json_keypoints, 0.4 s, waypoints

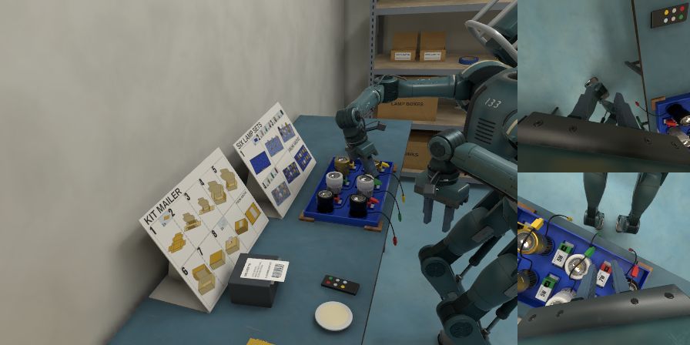R 426 -21 932, -37 -4 -93, -39 91 12, 26. L 310 335 979, 0 0 -100, 70 -71 0, 39. Base. Camera 576 1215 1605, 16 -87 -47, -99 -13 -10
{"right": {"points": [470.7, -16.2, 1043.6, 435.5, -42.2, 929.5, 417.4, -0.1, 934.8]}, "left": {"points": [310.2, 334.6, 1099.3, 331.0, 313.8, 979.2, 289.5, 355.8, 979.3]}, "base": [0.0, 0.0, 0.000]}

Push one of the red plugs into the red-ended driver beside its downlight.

{"right": {"points": [486.9, 0.9, 1035.5, 435.1, -20.3, 926.9, 429.2, 24.8, 930.5]}, "left": {"points": [310.2, 334.5, 1099.2, 331.0, 313.7, 979.2, 289.4, 355.6, 979.2]}, "base": [0.0, 0.1, 0.000]}
